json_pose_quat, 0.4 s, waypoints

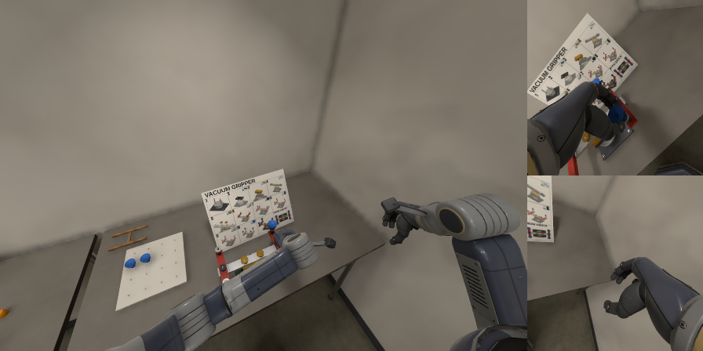R 394 -392 366, 0 0 -100, 92 -39 0, 44, tips 15 18 124, 24 76 125, 6 76 125, -10 40 66, -22 39 59. L 465 -123 172, 0 0 -100, -100 -9 0, 28, tips 15 -25 124, 23 -67 125, 6 -67 125, -10 -43 56, -22 -42 51. Base. Camera 121 -9 801, 79 -5 -61, -7 -100 0
{"right": {"position": [0.394, -0.392, 0.366], "rotation": [0.000, -0.833, -0.553, -0.001], "gripper": 0.044, "thumb": [0.015, 0.018, 0.124], "index": [0.024, 0.076, 0.125], "middle": [0.006, 0.076, 0.125], "ring": [-0.010, 0.040, 0.066], "little": [-0.022, 0.039, 0.059]}, "left": {"position": [0.465, -0.123, 0.172], "rotation": [0.002, -0.737, 0.676, 0.000], "gripper": 0.028, "thumb": [0.015, -0.025, 0.124], "index": [0.023, -0.067, 0.125], "middle": [0.006, -0.067, 0.125], "ring": [-0.010, -0.043, 0.056], "little": [-0.022, -0.042, 0.051]}, "base": [0.000, 0.000, 0.000]}

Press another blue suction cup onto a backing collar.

{"right": {"position": [0.393, -0.392, 0.366], "rotation": [0.000, -0.834, -0.552, 0.000], "middle": [0.006, 0.077, 0.125], "little": [-0.021, 0.039, 0.059]}, "left": {"position": [0.465, -0.123, 0.174], "rotation": [0.001, -0.737, 0.676, 0.000], "gripper": 0.035, "thumb": [0.015, -0.021, 0.125], "index": [0.023, -0.071, 0.126], "middle": [0.006, -0.071, 0.126], "ring": [-0.011, -0.044, 0.056]}}
